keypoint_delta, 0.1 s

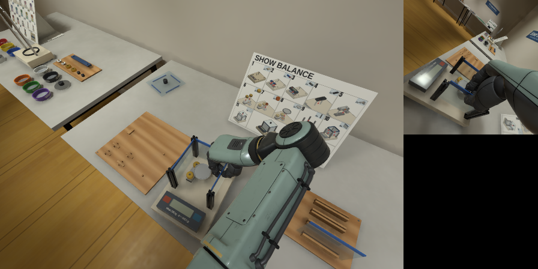R 44 508 254, -4 100 6, -85 -7 53, 0, tips 20 46 148, 31 62 150, 9 63 149, -14 52 67. Base. Camera 661, -2 79 61, 100 3 0

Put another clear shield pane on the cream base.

R500505500500500500500500500t503516495i498491496m498493496r500500500 B500500500
